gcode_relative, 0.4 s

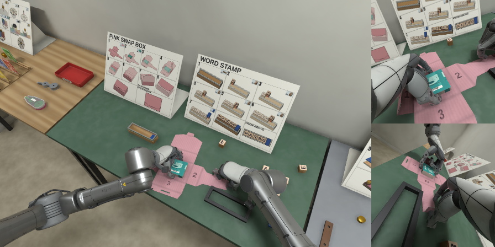R 635 -211 10, 7 19 -98, 33 92 20, 16, tips 16 27 123, 18 73 124, 7 47 80, -11 43 71. L 628 -17 18, -2 -31 -95, -100 0 2, 41, tips 12 -11 134, 17 -90 135, 7 -47 78, -11 -44 70. Base. Camera 220 -265 918, 55 26 -79, 36 -93 -6

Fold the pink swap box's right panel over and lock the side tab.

T1 G91 G1 X-0.3 Y11.6 Z37.9 A0.0 B0.0 C0.0 S4.1
T1 M100 (thumb) 0.3 1.9 -0.4
T2 G91 G1 X0.0 Y0.0 Z0.0 A0.0 B0.0 C0.0 S46.3
